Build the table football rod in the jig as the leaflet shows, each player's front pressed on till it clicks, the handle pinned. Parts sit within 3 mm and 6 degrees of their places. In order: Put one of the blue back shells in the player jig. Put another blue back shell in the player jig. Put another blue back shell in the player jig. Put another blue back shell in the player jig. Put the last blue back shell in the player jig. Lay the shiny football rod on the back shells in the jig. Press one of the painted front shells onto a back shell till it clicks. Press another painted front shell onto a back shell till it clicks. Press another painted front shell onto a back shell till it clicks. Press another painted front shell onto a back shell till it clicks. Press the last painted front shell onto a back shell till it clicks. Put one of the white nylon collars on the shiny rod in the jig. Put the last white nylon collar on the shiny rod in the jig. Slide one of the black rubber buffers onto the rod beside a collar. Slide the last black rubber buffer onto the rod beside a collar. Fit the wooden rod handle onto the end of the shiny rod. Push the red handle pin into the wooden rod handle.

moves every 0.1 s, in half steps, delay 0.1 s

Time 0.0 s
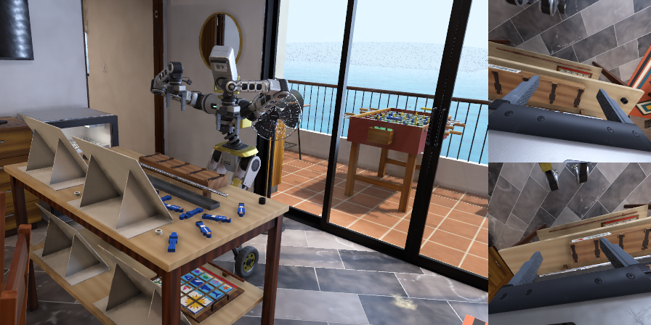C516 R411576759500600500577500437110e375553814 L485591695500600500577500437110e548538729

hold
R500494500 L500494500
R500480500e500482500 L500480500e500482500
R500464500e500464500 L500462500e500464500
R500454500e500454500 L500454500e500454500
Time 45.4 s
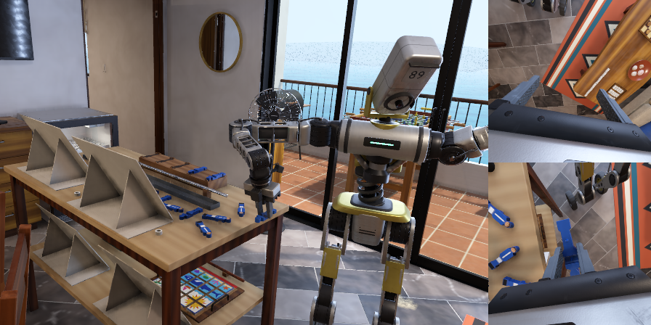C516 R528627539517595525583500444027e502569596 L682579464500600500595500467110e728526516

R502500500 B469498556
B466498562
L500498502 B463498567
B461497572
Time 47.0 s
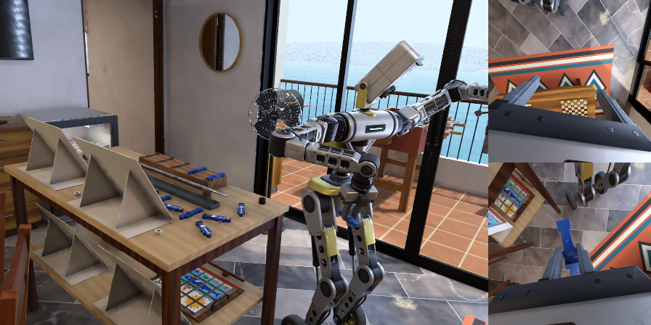C516 R599627543492595529596500529027e537569559 L754579617500600500585500553110e744527683

B467498560
B471498555
B474499548
L500500498 B478499541
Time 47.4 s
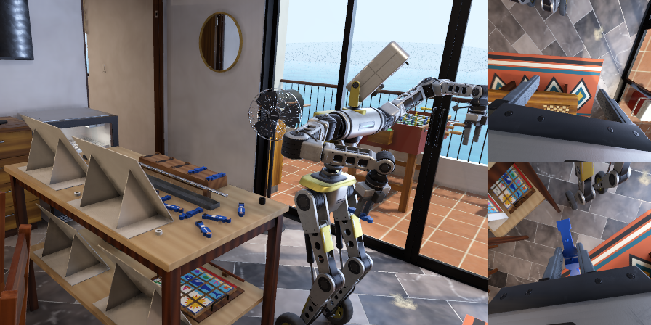C516 R611627551487595527589500545027e548569556 L750579651500600500574500567110e728527716

R498500500 B482500533
B486500526
B490500518
L500500496 B495500509
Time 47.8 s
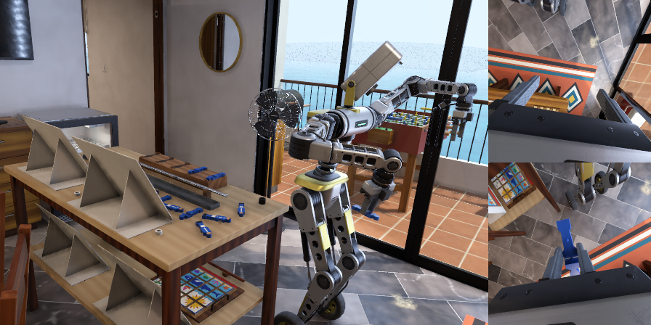C516 R617627556484595526585500553027e554569555 L746579669500600500567500574110e717526733

L500500496 B497500503
B491500500
R498500500 B481500501
B470500502
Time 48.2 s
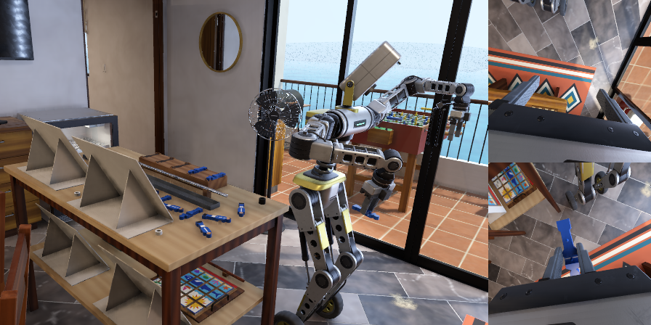C516 R616627558484595526584500554027e554569556 L745579671500600500567500574110e714526736

B461500503
B452500504
B445500504
B440499504
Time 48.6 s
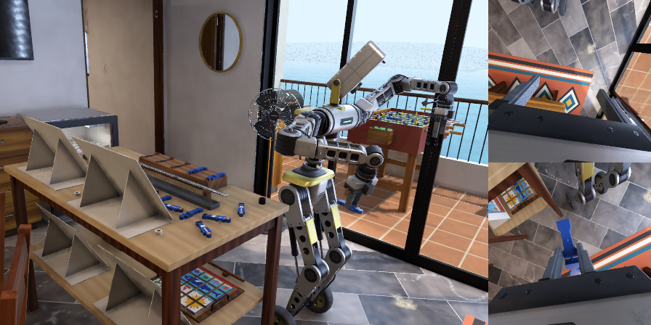C516 R604627570484595525584500555027e543569566 L731579684500600500566500575110e701526747

B436499505
B433500505
B431500505
B432500505
